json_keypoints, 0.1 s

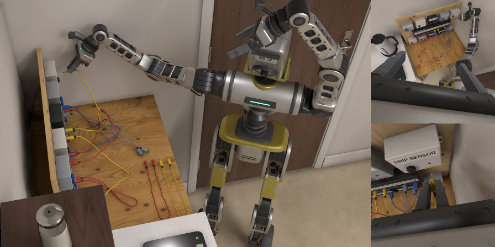R 29 -797 283, 31 -57 -76, -87 -48 0, 12. L 273 -103 735, 4 -75 -66, -99 6 -12, 110. Base. Camera 1516 1 1646, -69 -14 -71, -24 97 5
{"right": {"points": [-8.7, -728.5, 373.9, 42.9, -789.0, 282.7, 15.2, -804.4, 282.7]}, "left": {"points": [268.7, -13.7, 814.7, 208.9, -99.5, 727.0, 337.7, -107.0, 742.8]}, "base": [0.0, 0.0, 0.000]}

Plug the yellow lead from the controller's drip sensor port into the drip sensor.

{"right": {"points": [-6.2, -731.5, 372.6, 40.4, -794.9, 281.5, 22.9, -804.6, 281.5]}, "left": {"points": [268.5, -13.7, 814.6, 208.6, -99.4, 726.8, 337.4, -107.0, 742.6]}, "base": [0.1, -0.2, 0.000]}
